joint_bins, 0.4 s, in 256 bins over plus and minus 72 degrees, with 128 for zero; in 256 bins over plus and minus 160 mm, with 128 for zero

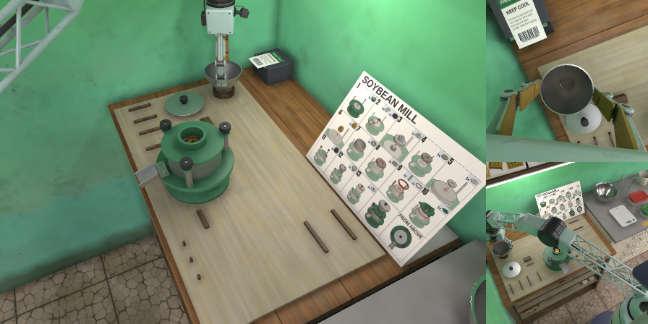R joints -34 68 47 0 65 63, 910 600 105, 0 0 -100, -47 -88 0, 131. Torso joints 230. Base. Camera 463 -462 835, 31 62 -72, 90 -44 0

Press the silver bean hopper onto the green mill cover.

130 113 151 128 120 126 170 128 128 128 128
